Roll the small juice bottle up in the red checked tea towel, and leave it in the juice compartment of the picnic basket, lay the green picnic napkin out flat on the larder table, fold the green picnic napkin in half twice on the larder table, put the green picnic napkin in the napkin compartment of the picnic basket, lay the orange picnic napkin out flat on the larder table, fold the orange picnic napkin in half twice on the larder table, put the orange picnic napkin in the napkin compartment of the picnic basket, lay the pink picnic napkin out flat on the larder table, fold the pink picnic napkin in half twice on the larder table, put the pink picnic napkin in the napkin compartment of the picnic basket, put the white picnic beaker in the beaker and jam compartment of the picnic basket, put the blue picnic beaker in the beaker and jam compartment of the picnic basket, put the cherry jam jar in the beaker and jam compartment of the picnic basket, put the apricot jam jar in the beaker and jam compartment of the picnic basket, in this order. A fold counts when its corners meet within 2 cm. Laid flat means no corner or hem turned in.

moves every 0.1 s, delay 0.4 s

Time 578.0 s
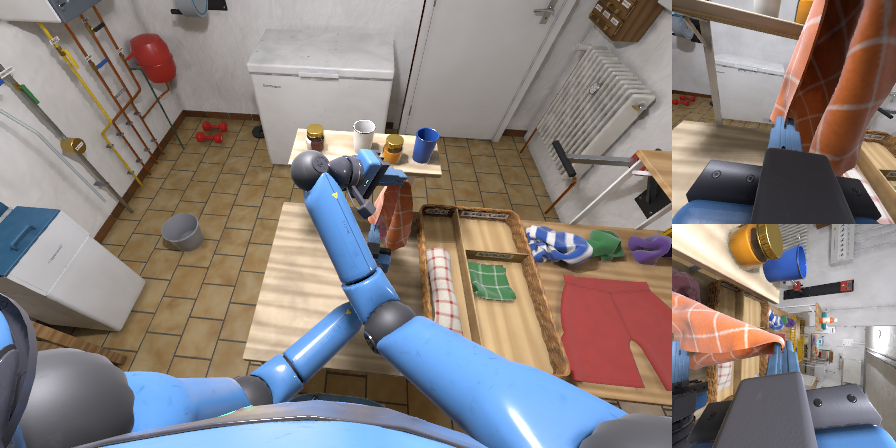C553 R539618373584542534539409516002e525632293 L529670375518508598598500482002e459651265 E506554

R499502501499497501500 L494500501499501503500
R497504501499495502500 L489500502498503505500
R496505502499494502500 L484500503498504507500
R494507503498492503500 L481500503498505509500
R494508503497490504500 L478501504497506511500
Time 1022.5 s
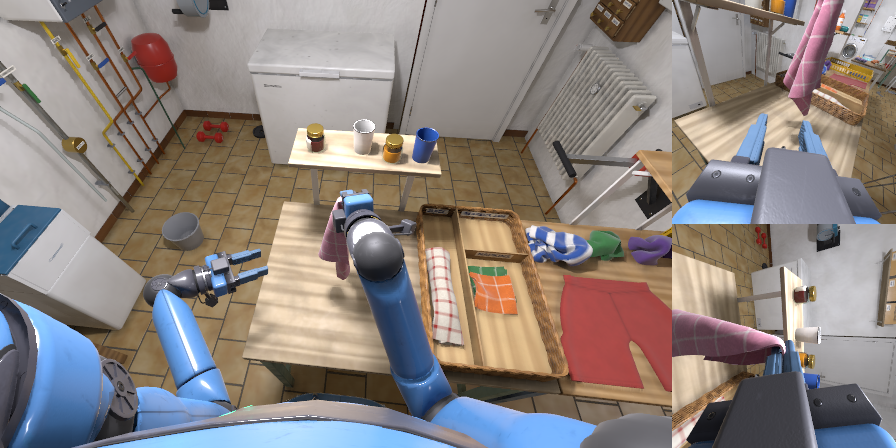C553 R506621363486542589493409542006e545651259 L454668348586524545547499412047e447653255 E506554

R496500510500510500500 L507502506496492507500
R496500510500510500500 L508502506495491507500
R497500510500510500500 L510501505496489505500
R497499509500510500500 L512500504497488503500
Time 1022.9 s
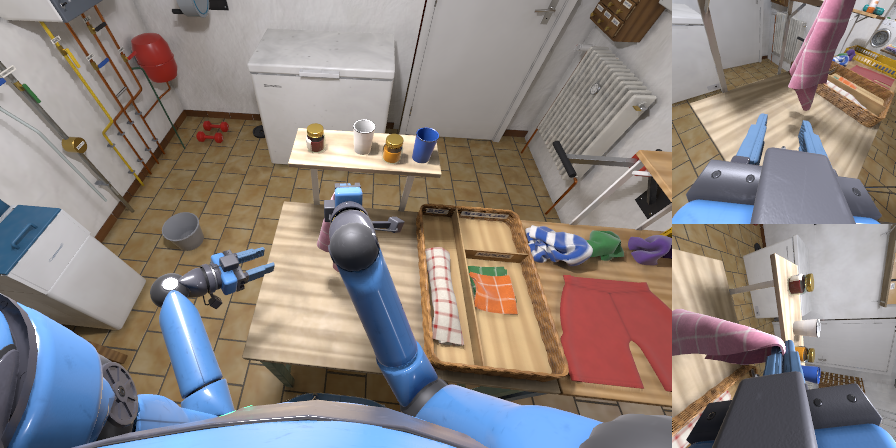C553 R505621368501542591501409542006e539648265 L456669351575538554559499419047e451652249 E506554

R498499508500510500500 L514500503498489502500
R499499508500509500500 L515500503498489502500
R498499509500509500500 L516500503498488502500
R497499508500510500500 L516500503498488501500
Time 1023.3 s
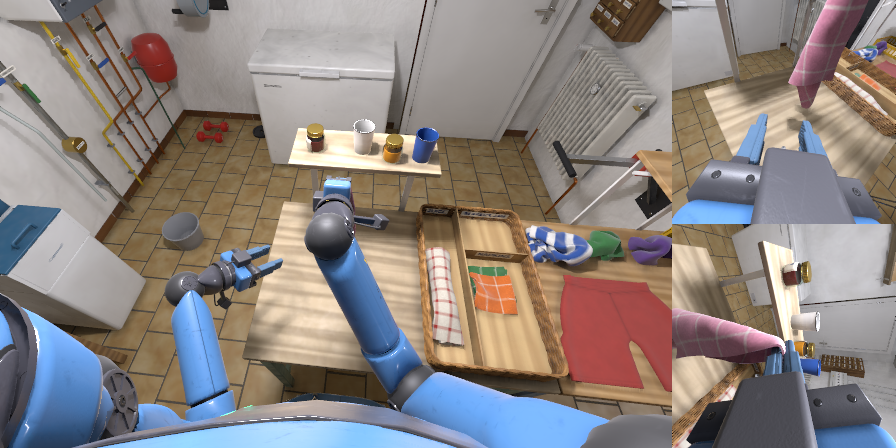C553 R504621373515542589507409542006e533646270 L461670353562548562571499430047e452652242 E506554

R497499508500510500500 L516500502499487501500
R497500508500510500500 L517500502499487501500
R497500507500510500500 L516500501499488501500
R497499506500509500500 L514499501499489501500
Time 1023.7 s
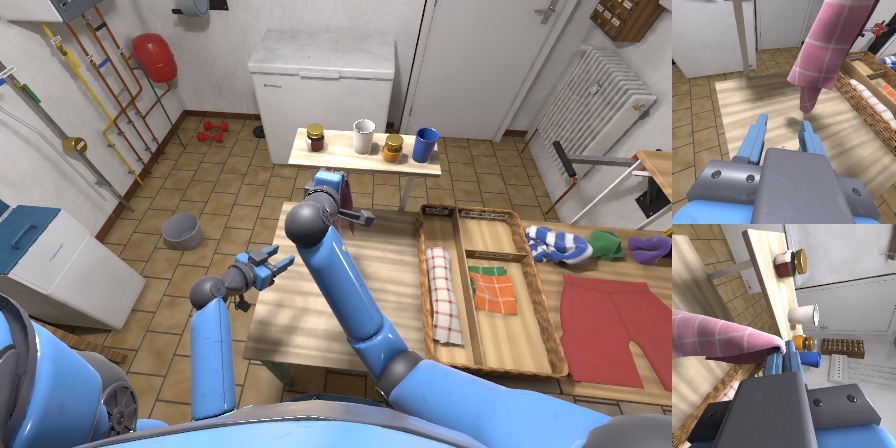C553 R503620377528542586513409540006e527642276 L468670354549551571583499444047e450650234 E506554

R497499506500509500500 L514498502500489500500
R498500506500509500500 L515498503502488500500
R498501506500509500500 L515499504504488500500
R498501505500509501500 L514498504505488499500
